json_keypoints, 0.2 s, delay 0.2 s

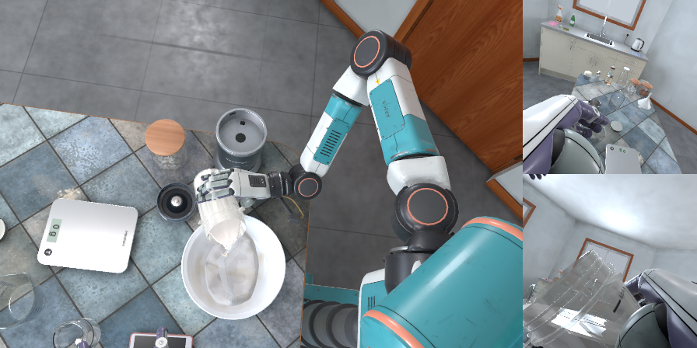R 393 -236 1047, 70 37 -61, 68 -7 73, 82, tips 16 -1 123, 20 100 120, 4 91 123, -12 91 120, -28 103 97. L 487 60 1341, 16 -81 -57, -95 -28 12, 93, tips 15 10 122, 21 -103 119, 4 -105 123, -13 -106 119, -28 -101 98. Camera 364 7 2013, -7 -33 -94, -99 -11 11
{"right": {"points": [309.3, -280.4, 1120.3, 358.6, -232.3, 1009.6, 427.6, -239.1, 1084.3], "thumb": [16.0, -1.4, 122.9], "index": [20.2, 99.9, 120.2], "middle": [3.7, 91.0, 123.1], "ring": [-12.5, 91.5, 119.5], "little": [-28.1, 102.5, 97.2]}, "left": {"points": [468.1, 156.6, 1408.9, 433.3, 44.3, 1347.4, 541.2, 75.4, 1333.6], "thumb": [15.0, 9.7, 122.0], "index": [21.3, -103.4, 119.1], "middle": [4.0, -104.9, 122.9], "ring": [-12.6, -105.6, 119.4], "little": [-28.4, -101.5, 98.4]}}

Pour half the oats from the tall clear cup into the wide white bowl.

{"right": {"points": [307.2, -275.8, 1123.7, 363.9, -234.5, 1017.1, 421.4, -236.4, 1082.3], "thumb": [18.9, 47.0, 113.8], "index": [20.1, 77.6, 123.9], "middle": [4.4, 78.1, 122.1], "ring": [-12.1, 89.0, 119.7], "little": [-28.0, 102.7, 97.1]}, "left": {"points": [467.9, 156.8, 1409.1, 433.2, 44.6, 1347.6, 541.0, 75.7, 1333.8]}}
